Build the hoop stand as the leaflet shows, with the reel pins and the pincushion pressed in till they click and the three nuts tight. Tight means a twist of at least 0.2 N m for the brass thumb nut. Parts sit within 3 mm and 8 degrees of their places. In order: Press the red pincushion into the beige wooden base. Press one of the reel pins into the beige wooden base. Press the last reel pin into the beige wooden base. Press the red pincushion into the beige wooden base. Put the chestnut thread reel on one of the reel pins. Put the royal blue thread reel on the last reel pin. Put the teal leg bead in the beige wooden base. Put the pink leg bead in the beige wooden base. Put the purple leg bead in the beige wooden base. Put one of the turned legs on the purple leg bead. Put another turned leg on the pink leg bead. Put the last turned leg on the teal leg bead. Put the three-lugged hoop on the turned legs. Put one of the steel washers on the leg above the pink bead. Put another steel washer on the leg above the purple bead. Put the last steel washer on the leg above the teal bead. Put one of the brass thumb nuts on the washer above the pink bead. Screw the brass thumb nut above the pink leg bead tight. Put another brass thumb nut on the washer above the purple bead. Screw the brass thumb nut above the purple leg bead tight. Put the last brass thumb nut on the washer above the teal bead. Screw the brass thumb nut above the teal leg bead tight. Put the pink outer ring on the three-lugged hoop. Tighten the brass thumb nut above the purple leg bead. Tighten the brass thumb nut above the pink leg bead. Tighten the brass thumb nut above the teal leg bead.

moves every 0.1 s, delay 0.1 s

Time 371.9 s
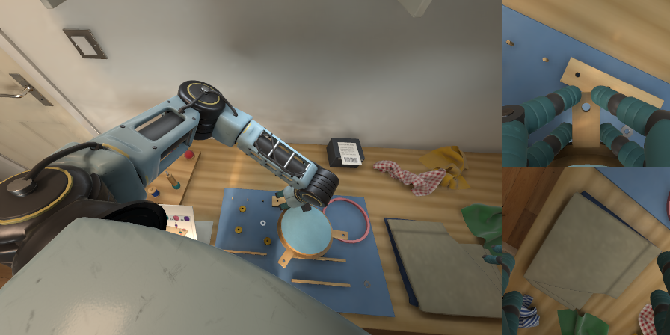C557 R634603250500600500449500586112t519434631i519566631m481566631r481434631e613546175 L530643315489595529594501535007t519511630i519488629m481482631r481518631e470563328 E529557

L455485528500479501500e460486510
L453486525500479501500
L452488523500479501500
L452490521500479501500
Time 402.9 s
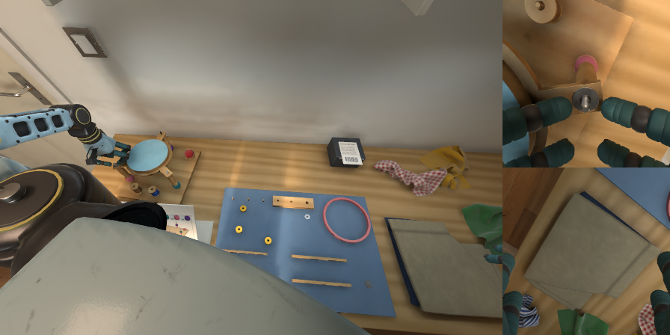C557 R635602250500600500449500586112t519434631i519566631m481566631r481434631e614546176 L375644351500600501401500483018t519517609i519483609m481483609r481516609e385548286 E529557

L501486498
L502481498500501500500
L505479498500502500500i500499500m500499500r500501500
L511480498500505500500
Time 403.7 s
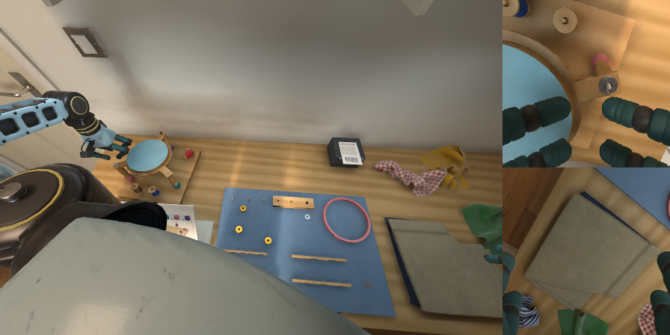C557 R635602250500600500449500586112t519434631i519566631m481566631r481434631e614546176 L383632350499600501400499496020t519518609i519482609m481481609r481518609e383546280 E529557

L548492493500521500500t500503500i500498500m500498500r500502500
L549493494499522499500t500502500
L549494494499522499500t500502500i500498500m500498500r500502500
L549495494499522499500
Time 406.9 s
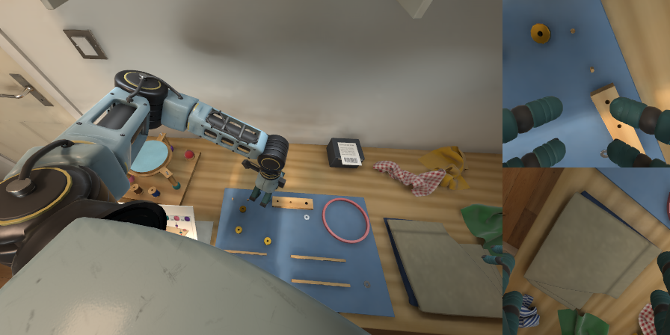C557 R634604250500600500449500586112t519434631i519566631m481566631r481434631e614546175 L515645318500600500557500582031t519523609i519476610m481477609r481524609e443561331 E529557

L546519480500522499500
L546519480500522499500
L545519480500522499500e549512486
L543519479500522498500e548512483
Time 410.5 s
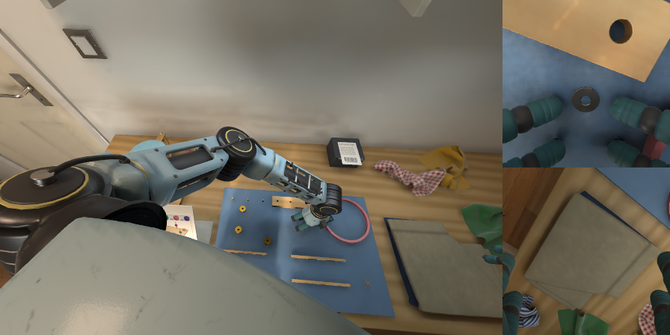C557 R634603250500600500449500586112t519434631i519566631m481566631r481434631e613546176 L553674301500600499597500526031t519523609i519476609m481477609r481524609e487580311 E529557

hold
hold
L498502499t500495500i500505500m500505500r500495500
hold
Lt500495500i500505500m500505500r500495500
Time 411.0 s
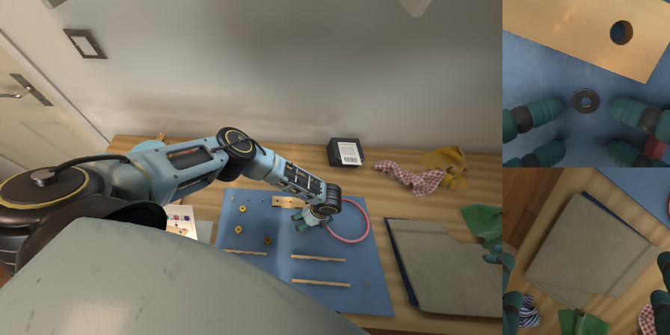C557 R634603250500600500449500586112t519434631i519566631m481566631r481434631e613546176 L553674301500600500597500526029t519523609i519477609m481477609r481523609e487580311 E529557

Lt500495500i500505500m500505500r500495500
Lt500495500i500505500m500505500r500495500
Lt500495500i500505500m500505500r500495500
Lt500495500i500505500m500505500r500496500
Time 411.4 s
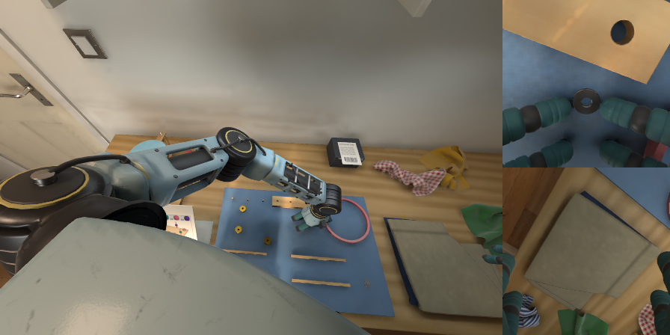C557 R634603250500600500449500586112t519434631i519566631m481566631r481434631e613546176 L553674301500600500597500526017t519516609i519483609m481483609r481517609e487580311 E529557

Lt500495501i500505501m500504501r500496501
Lt500496501i500504501m500504501r500496501
L498502500i500500501m500505500r500495500
L498501500t500500499m500505500r500495500
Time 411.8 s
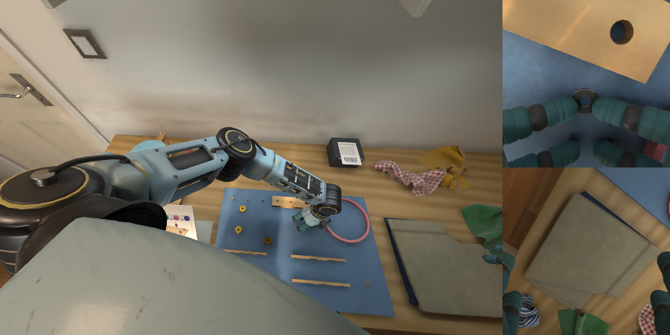C557 R634603250500600500449500586112t519434631i519566631m481566631r481434631e613546176 L553674301500600500597500526009t519512610i519486609m481488609r481512609e487580311 E529557

L498498500i500500499m500505500r500495500
L498494500m500505500r500495500
L499490500t500498499i500502499m500501499r500499499
L499488500t500497499i500505498m500503497r500497497
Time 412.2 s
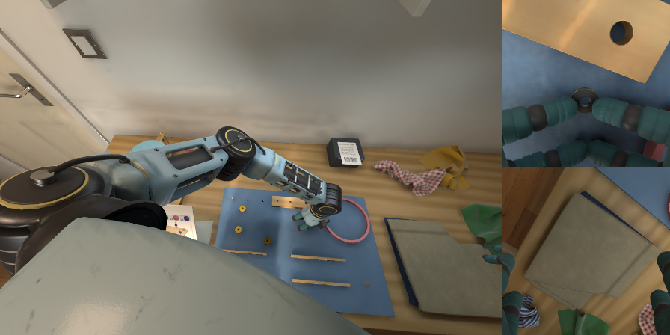C557 R634603250500600500449500586112t519434631i519566631m481566631r481434631e613546176 L553674301500600500597500526009t519512609i519486609m481494610r481507609e487580311 E529557

L499489499t500496500i500504500m500502499r500497499
L499491500t500496501i500504501r500497500
Lt500496501i500504501
Lt500497501i500504501
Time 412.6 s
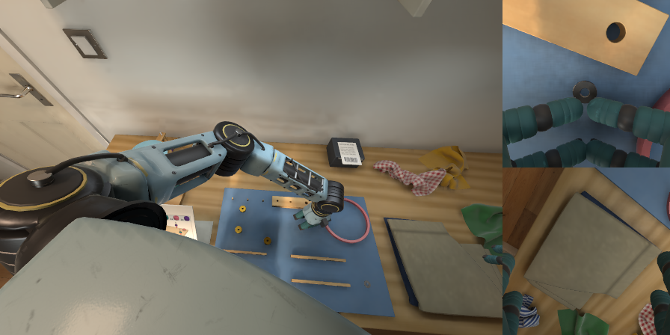C557 R634603250500600500449500586112t519434631i519566631m481566631r481434631e613546176 L553670301500600500597500526001t518507609i519490609m481494609r481506610e486578313 E529557

Lt500499500i500501500m500502499r500498499
Lt500498498i500503497m500505497r500495497
Lt500497497i500504496m500506496r500494496
L498500499t500499499i500503498m500504497r500496497
Lt500507501i500495500m500495499r500505499
L498502499t500514500i500487500m500486499r500514499
L497503499t500516500i500484500m500485499r500517499
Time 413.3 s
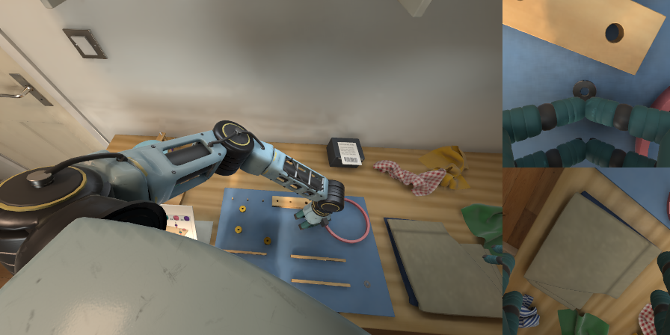C557 R634603250500600500449500586112t519434631i519566631m481566631r481434631e613546176 L553670301500600499597500526000t519507609i519492609m481493610r481507610e486578313 E529557

L497505498t500512500m500487500r500513500
L498506499t500506500
L499507499
L499507499
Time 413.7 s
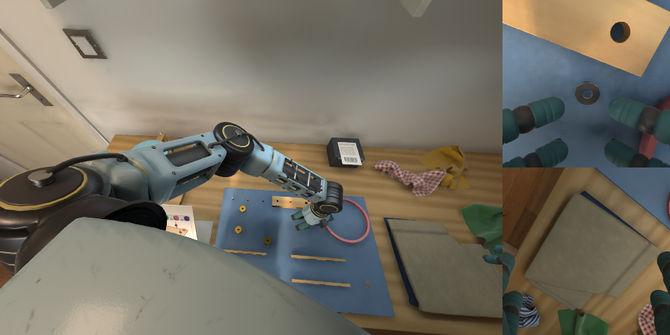C557 R634603250500600500449500586112t519434631i519566631m481566631r481434631e613546176 L553671301500600499597500526030t518523609i519477609m481478609r481522609e486578313 E529557

L498506498
L498503499
hold
hold
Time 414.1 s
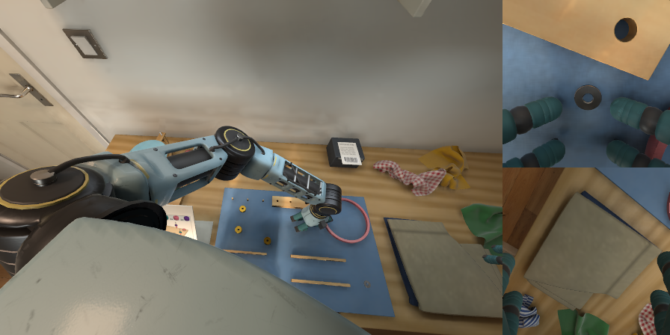C557 R634603250500600500449500586112t519434631i519566631m481566631r481434631e613546176 L553674301500600499597500526031t518524609i519476609m481476609r481523609e486580311 E529557

L499501501
L499502501
L499503501
L499503500
hold
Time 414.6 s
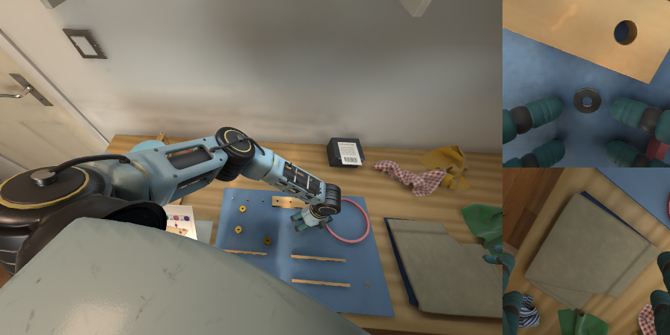C557 R634603250500600500449500586112t519434631i519566631m481566631r481434631e613546176 L553674301500600499597500526031t518523609i519476609m481476609r481523609e487580311 E529557

hold
hold
Lt500495500i500505500m500505500r500496500
hold
Lr500495500
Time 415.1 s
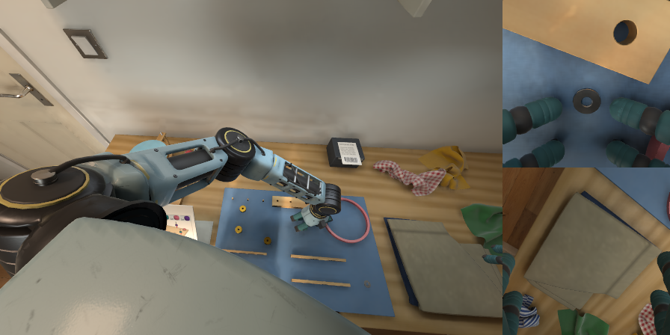C557 R634603250500600500449500586112t519434631i519566631m481566631r481434631e614546176 L553674301500600499597500526029t518523609i519477609m481477609r481523609e487580311 E529557

Lt500496501i500504501m500504501r500496501
Lt500496501i500504501m500504501r500496501
Lt500495501i500504501m500504501r500496501
Lt500495500i500505500m500505500r500495500
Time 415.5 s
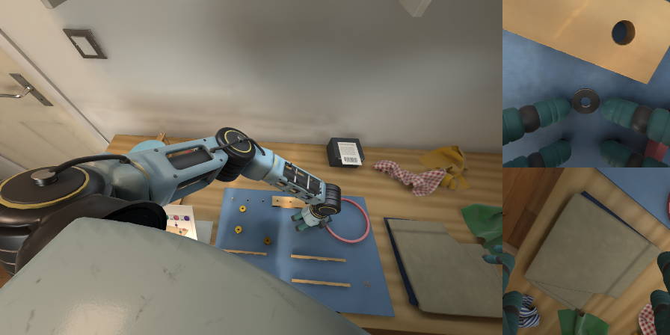C557 R634603250500600500449500586112t519434631i519566631m481566631r481434631e613546176 L553674301500600499597500526019t518517609i519482609m481482609r481518609e487580311 E529557

Lt500495500i500505500m500505500r500495500
Lt500495500i500505500m500505500r500495500
Lt500495500i500505500m500505500r500495500
Lt500499500i500500501m500505500r500495500
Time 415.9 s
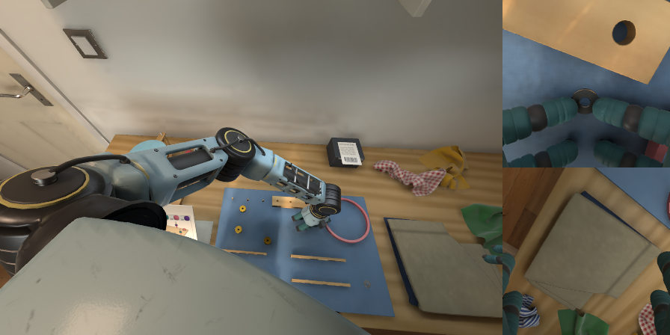C557 R634603250500600500449500586112t519434631i519566631m481566631r481434631e613546176 L553674301500600500597500526009t518512609i519486609m481487609r481513609e487580311 E529557

Lt500500499m500505500r500495500
Li500500499m500505500r500495500
Lm500503500r500498500
L498500500t500498500i500503499m500501499r500499499
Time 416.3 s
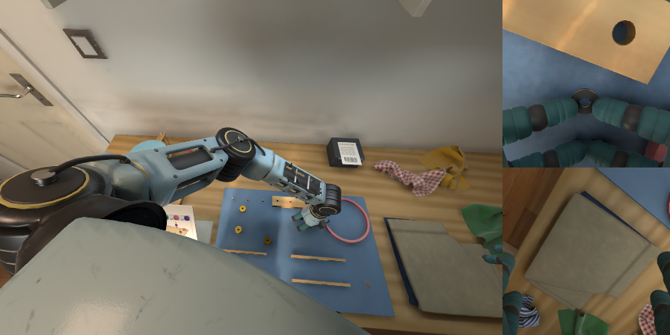C557 R634603250500600500449500586112t519434631i519566631m481566631r481434631e613546176 L553674301500600500597500526009t518512609i519486609m481493609r481507609e487580311 E529557

L498498500t500497499i500505498m500502498r500498498
L498494500
L499490500e501492505
L499488500t500497498m500502498r500498498
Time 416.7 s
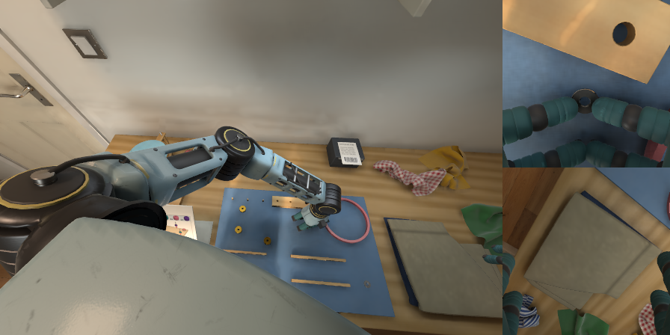C557 R634603250500600500449500586112t519434631i519566631m481566631r481434631e613546176 L553673301500600500597500526009t518511609i519487609m481493608r481507608e486580311 E529557

L499488500
L498491500
hold
L499498499
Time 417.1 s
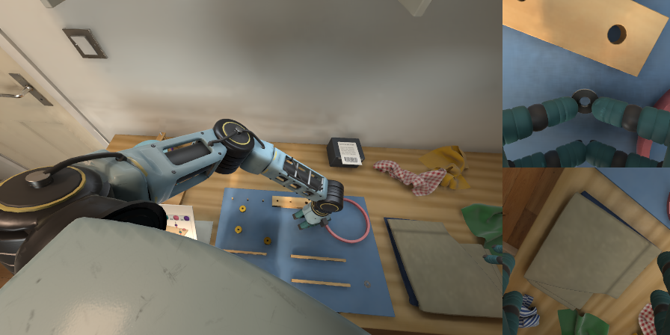C557 R634603250500600500449500586112t519434631i519566631m481566631r481434631e613546176 L553669301500600500597500526009t519511609i519487609m481494608r481506608e486577314 E529557

L499499499
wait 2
L498497500500499500500
L497494501500497500500
L494489503500493500500
